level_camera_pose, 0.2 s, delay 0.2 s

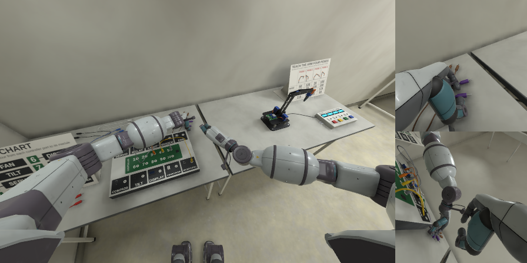R 52 589 483, -27 58 77, -66 -70 29, 5, tips 24 40 133, 27 77 136, 9 54 93. L -68 743 654, 30 95 8, 25 0 -97, 10, tips 24 -38 132, 26 -82 134, 9 -54 92. Base. Head 0 51. Camera 741, 0 78 63, 100 0 0
R513647371473558577434430529005t500500500i500500500m500500500 L483686414530595508525500403010t500500500i500500500m500500500 B500500500 E500500

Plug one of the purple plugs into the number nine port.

Rm500500499 L481680413530595508525500403000t501489497i502510497m500500496 E500499
